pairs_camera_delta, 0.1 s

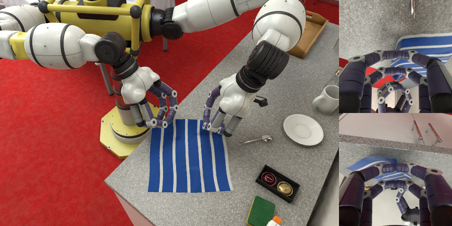R -12 30 934, 53 71 46, 49 -70 52, 0, tips 29 -11 210, 29 10 210, -29 10 211, -29 -9 211. L 164 37 932, -33 55 77, -11 79 -61, 0, tips 30 11 210, 29 -10 211, -29 -9 211, -29 9 211. Camera 826, -2 -61 -79

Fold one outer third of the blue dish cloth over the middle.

R: position x=+7 y=-10 z=-11 rotation rx=+0.4 ry=+0.9 rz=+1.8 thumb thumb_x=+0 thumb_y=+15 thumb_z=-10 index index_x=+0 index_y=-24 index_z=-15 middle middle_x=+0 middle_y=-26 middle_z=-17 ring ring_x=+0 ring_y=+26 ring_z=-17 | L: position x=+6 y=-1 z=-17 rotation rx=+0.1 ry=+2.4 rz=+1.9 thumb thumb_x=+0 thumb_y=-15 thumb_z=-10 index index_x=+0 index_y=+24 index_z=-16 middle middle_x=+0 middle_y=+26 middle_z=-17 ring ring_x=+0 ring_y=-26 ring_z=-17
